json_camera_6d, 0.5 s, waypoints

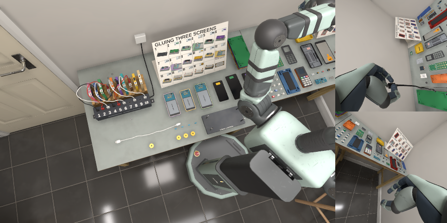R 973 123 1044, -3 26 96, 36 -90 26, 11, tips 12 23 104, 13 56 105, 5 36 62, -8 34 55. L 560 -406 951, -20 15 97, -52 82 -24, 1, tips 15 -28 90, 15 -48 91, 5 -36 57, -8 -35 50. Base. Camera 1253, 2 -26 -96
{"right": {"position": [0.973, 0.123, 1.044], "rotation": [-0.931, -0.358, 0.068, 0.363, -0.896, 0.256], "gripper": 0.011, "thumb": [0.012, 0.023, 0.104], "index": [0.013, 0.056, 0.105], "middle": [0.005, 0.036, 0.062], "ring": [-0.008, 0.034, 0.055]}, "left": {"position": [0.560, -0.406, 0.951], "rotation": [0.831, 0.549, 0.088, -0.518, 0.822, -0.239], "gripper": 0.001, "thumb": [0.015, -0.028, 0.090], "index": [0.015, -0.048, 0.091], "middle": [0.005, -0.036, 0.057], "ring": [-0.008, -0.035, 0.050]}, "base": [0.000, 0.000, 0.000]}

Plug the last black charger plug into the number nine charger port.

{"right": {"position": [0.974, 0.124, 1.044], "rotation": [-0.931, -0.358, 0.068, 0.363, -0.896, 0.256], "gripper": 0.011, "thumb": [0.012, 0.023, 0.104], "index": [0.013, 0.056, 0.105], "middle": [0.005, 0.036, 0.063], "ring": [-0.008, 0.034, 0.055]}, "left": {"position": [0.560, -0.408, 0.951], "rotation": [0.832, 0.548, 0.088, -0.517, 0.822, -0.239], "gripper": 0.000, "thumb": [0.014, -0.030, 0.089], "index": [0.015, -0.046, 0.090], "middle": [0.005, -0.036, 0.057], "ring": [-0.008, -0.035, 0.050]}, "base": [0.000, 0.000, 0.000]}
